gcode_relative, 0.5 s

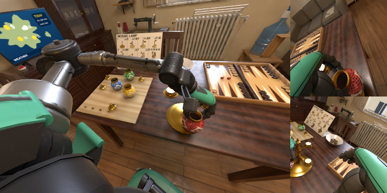R 512 -229 346, -10 37 -92, 73 66 19, 96, tips 15 -12 123, 21 106 124, 4 106 125, -13 107 122, -28 104 102. L 406 37 149, -2 -2 -100, -59 81 0, 41, tips 15 -15 125, 24 -71 126, 6 -72 125, -10 -43 56, -22 -42 51. Base. Head 35 37. Camera 153 50 477, 52 46 -72, 57 -81 -11

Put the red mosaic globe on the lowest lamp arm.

T2 G91 G1 X0.3 Y-0.2 Z-0.5 A0.0 B0.0 C0.0 S58.2
T2 M100 (thumb) -2.0 34.3 5.3
T2 M100 (index) 1.8 -25.2 3.3
T2 M100 (middle) 0.3 -22.6 4.1
T2 M100 (ring) 0.5 -0.5 2.6
T2 M100 (little) 0.6 2.1 1.9
